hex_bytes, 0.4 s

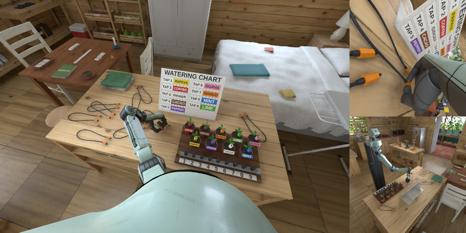R -79 786 498, 45 82 -35, 66 -5 75, 2, tips 22 40 129, 24 69 131, 8 53 80, -13 51 71. Base. Camera 1628, 0 79 61, 100 0 0

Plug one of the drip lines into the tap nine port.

7FB7FE7F8800800800FFF800800800800800800800800800800800800800800800
